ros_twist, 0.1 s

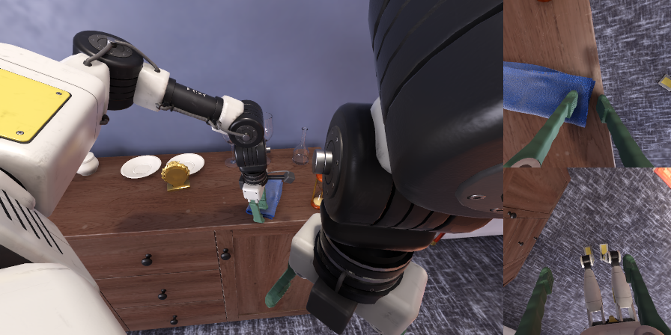R 348 66 1057, 0 0 -100, 0 -100 0, 124. L 629 376 819, 17 -2 -99, -90 -42 -15, 35. Camera 203 56 1394, 61 51 -60, 64 -77 0

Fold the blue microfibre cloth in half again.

right_twist: {linear: {x: 0.000, y: 0.000, z: 0.000}, angular: {x: 0.00, y: 0.00, z: 0.00}}
right_gripper: {position: 0.124}
left_twist: {linear: {x: -0.003, y: 0.004, z: -0.006}, angular: {x: 0.00, y: 0.00, z: 0.00}}
left_gripper: {position: 0.000}
